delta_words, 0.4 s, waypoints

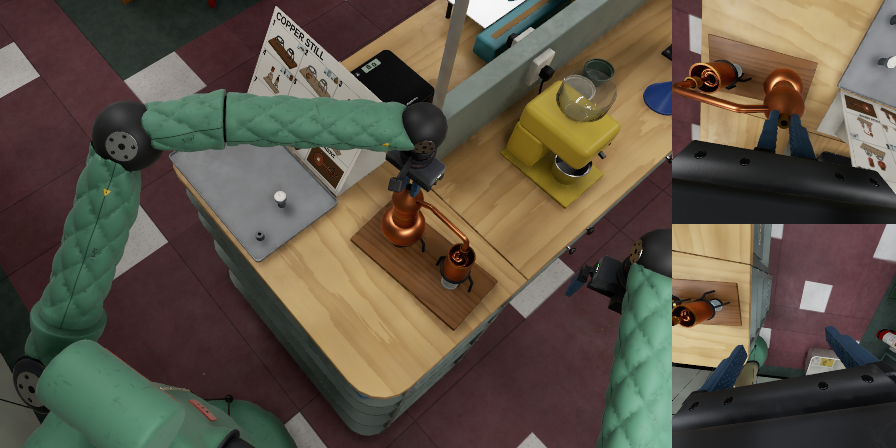R 463 949 308, 0 100 0, 88 0 -47, 110. L 142 1006 584, 0 100 1, -72 0 70, 16. Camera 1291, -1 90 44, 100 1 0

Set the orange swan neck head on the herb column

R right 1 down 1 away 1 L right 1 down 2 away 1 tipaway 0 close 9
